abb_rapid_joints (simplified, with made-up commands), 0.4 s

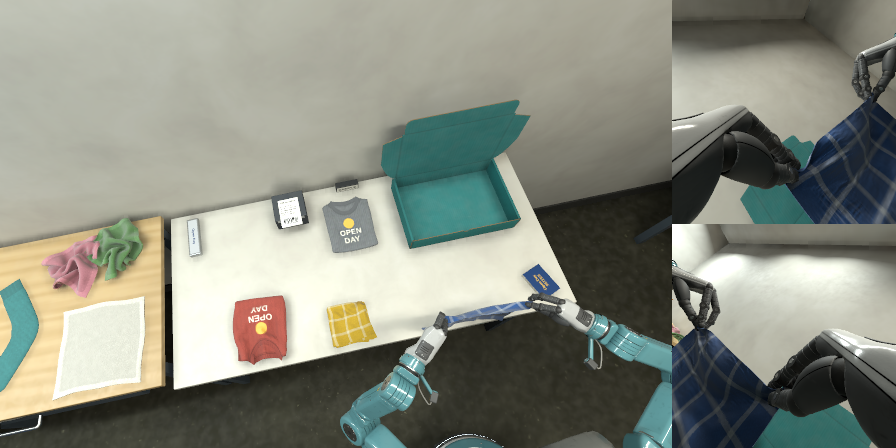R joints 110 58 -54 123 67 -35 35, 588 -102 285, 56 59 -59, 41 42 81, 0, tips 14 38 125, 22 49 125, 4 47 126. L joints 81 35 -9 122 67 -67 13, 589 144 284, 58 -57 -59, -42 41 -81, 0, tips 12 -39 125, 21 -46 124, 4 -50 125. Torso joints 72. Base. Camera 430 408 1344, 43 -3 -90, -18 -98 -5
T_ROB_R: MoveAbsJ [109.6,58.1,-53.8,122.6,67.0,-35.0,35.5], v10, fine, tool0;
T_ROB_R: g_MoveTo 0.0;
T_ROB_R: Set_thumb [14.0,38.3,124.6];
T_ROB_R: Set_index [22.0,48.5,125.0];
T_ROB_R: Set_middle [3.5,47.1,125.7];
T_ROB_L: MoveAbsJ [81.5,35.3,-8.9,122.4,67.5,-66.9,13.3], v10, fine, tool0;
T_ROB_L: g_MoveTo 0.0;
T_ROB_L: Set_thumb [11.9,-39.4,125.2];
T_ROB_L: Set_index [21.3,-46.4,124.3];
T_ROB_L: Set_middle [4.4,-50.0,125.4];
Set_torso [71.7];
Set_base [0.0,0.0,0.0];

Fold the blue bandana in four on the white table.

T_ROB_R: MoveAbsJ [103.3,60.9,-52.5,129.3,56.7,-34.7,43.4], v100, fine, tool0;
T_ROB_R: g_MoveTo 0.5;
T_ROB_R: Set_thumb [15.7,48.8,121.7];
T_ROB_R: Set_index [20.4,41.4,122.3];
T_ROB_R: Set_middle [4.1,43.3,124.0];
T_ROB_L: MoveAbsJ [73.4,37.0,-6.8,129.3,64.0,-65.1,15.5], v100, fine, tool0;
T_ROB_L: Set_thumb [15.6,-53.6,120.7];
T_ROB_L: Set_index [20.5,-42.3,122.3];
T_ROB_L: Set_middle [3.9,-47.6,123.8];
Set_base [0.0,0.3,0.0];
